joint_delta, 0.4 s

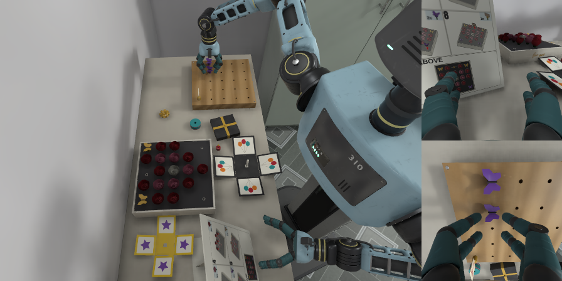R joints 57 120 -96 85 -63 59 -25, 154 -671 838, 2 7 -100, -94 34 0, 33, tips 19 -24 131, 19 25 131, -19 25 131, -19 -25 131. L joints -57 28 -23 132 -145 -5 -130, 274 63 816, 80 -54 -26, -56 -83 0, 112, tips 19 66 131, 19 -66 131, -19 -66 131, -19 66 131. Torso joints 667. Base. Camera 483 142 1642, -20 -49 -85, -92 39 -1

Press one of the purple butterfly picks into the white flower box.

R503494488496502491497501t500501500i500500500m500500500r500500500 Lt500500500i500500500m500500500 B500500500
